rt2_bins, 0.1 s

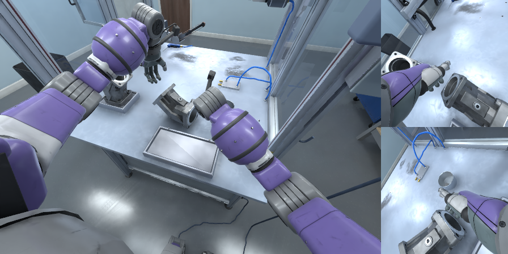R 515 159 133, 45 78 -43, 45 -62 -64, 0, tips 64 96 80, 23 80 105, 5 85 112, -13 78 106. L 528 308 186, -21 -31 -93, -55 -75 38, 0, tips 64 -96 79, 23 -81 105, 4 -84 112, -14 -78 105. Camera 75 26 530, 60 21 -77, 33 -94 0

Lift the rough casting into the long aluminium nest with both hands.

0 130 132 128 133 131 127 255 128 128 128 128 128 128 128 128 128 128 128 128 134 129 127 119 126 143 255 128 128 128 128 128 128 128 128 128 128 128 128
